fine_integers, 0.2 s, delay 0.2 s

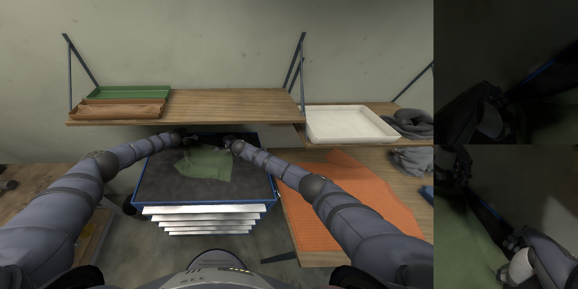R 678 -57 988, 21 4 -98, 96 20 22, 47, tips 15 16 124, 21 77 125, 4 78 125, -13 78 121, -27 80 109. L 744 191 991, 23 0 -97, -97 -1 -23, 38, tips 15 -20 124, 21 -73 125, 4 -73 125, -13 -73 121, -28 -75 109. Base. Head 0 49. Camera 129 0 1645, 66 0 -75, 0 -100 0
67750,-5742,98798,18911,23212,2543,4721,1492,1561,12402,2056,7748,12534,434,7817,12536,-1266,7787,12131,-2723,8044,10882,74367,19080,99088,-21116,20936,-2435,3849,1535,-1973,12419,2073,-7314,12538,381,-7329,12511,-1266,-7298,12122,-2772,-7535,10921,0,0,0,10,8488

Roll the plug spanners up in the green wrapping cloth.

68573,-5715,99149,18831,23118,2750,4704,1481,1539,12419,1998,7710,12534,422,7765,12518,-1250,7766,12146,-2714,8052,10878,73997,19263,99890,-20968,20795,-2693,3750,1532,-1988,12423,2066,-7286,12549,390,-7285,12476,-1263,-7326,12117,-2786,-7550,10907,0,1,-1,10,8477
